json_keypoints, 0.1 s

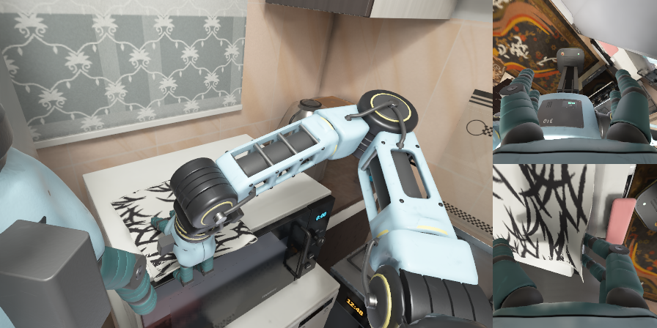R 390 -362 24, 24 -24 -94, -66 66 -34, 89, tips 19 -92 115, 19 13 131, -19 14 131, -19 -92 115. L 343 -64 282, 0 0 -100, 0 -100 0, 112, tips 19 66 131, 19 -66 131, -19 -66 131, -19 66 131. Camera 254 -27 458, 10 -85 -53, -98 -16 7
{"right": {"points": [360.9, -333.0, 137.1, 426.1, -398.4, 43.0, 353.6, -325.9, 5.7], "thumb": [18.7, -91.9, 115.1], "index": [18.6, 13.4, 130.9], "middle": [-18.6, 14.0, 131.3], "ring": [-18.6, -91.5, 115.3]}, "left": {"points": [343.6, -64.3, 402.2, 343.4, -130.1, 282.2, 343.1, 1.6, 282.2], "thumb": [18.6, 66.1, 131.0], "index": [18.6, -66.1, 131.0], "middle": [-18.6, -66.1, 131.0], "ring": [-18.6, 66.1, 131.0]}}

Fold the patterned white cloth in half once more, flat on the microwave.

{"right": {"points": [360.9, -333.0, 137.0, 424.2, -396.5, 42.0, 355.5, -327.7, 6.6], "thumb": [18.7, -80.9, 123.6], "index": [18.6, 13.7, 131.0], "middle": [-18.6, 14.4, 130.9], "ring": [-18.6, -82.5, 122.3]}, "left": {"points": [343.7, -64.5, 402.1, 343.4, -130.2, 282.0, 343.2, 1.5, 282.2]}}
